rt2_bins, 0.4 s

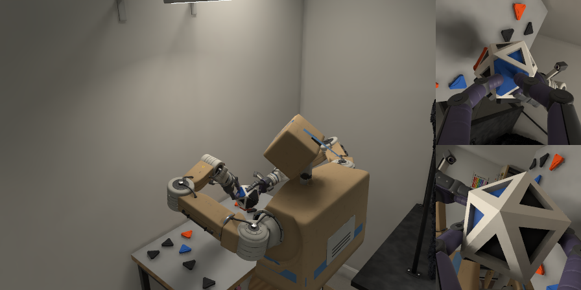R 411 -149 170, 12 98 -17, 32 -20 -93, 87, tips 0 -49 146, 0 54 145. L 419 -92 219, 16 -67 -73, 44 -61 66, 12, tips 0 15 146, 0 -14 146. Base. Camera -529 935 1020, 67 -64 -38, -71 -70 -5

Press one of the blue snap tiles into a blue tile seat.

0 128 128 128 128 128 128 109 128 128 128 128 128 128 129 139 134 130 127 126 106 128 150 129 128 101 127 128 128 128
